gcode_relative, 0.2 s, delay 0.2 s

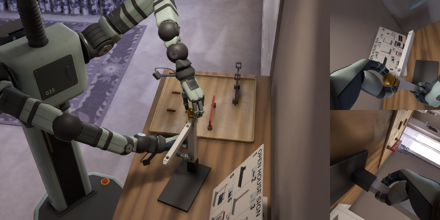R 502 278 835, 84 34 -42, -37 93 0, 19, tips 13 23 104, 20 55 106, 5 55 106, -9 36 47. L 506 277 1047, -1 0 -100, -99 15 1, 38, tips 13 -14 104, 20 -64 105, 5 -64 105, -8 -34 54. Base. Camera 1237 -424 1918, -59 48 -65, 66 75 -5

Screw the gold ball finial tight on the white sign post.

T1 G91 G1 X0.1 Y-0.3 Z0.0 A0.0 B0.0 C0.0 S3.9
T2 G91 G1 X-0.4 Y-0.2 Z0.0 A0.2 B0.0 C15.0 S28.8
T2 M100 (thumb) 0.1 -4.0 0.0
T2 M100 (index) 0.5 4.3 0.0
T2 M100 (middle) 0.6 4.7 -0.6
T2 M100 (ring) 0.0 0.1 1.0
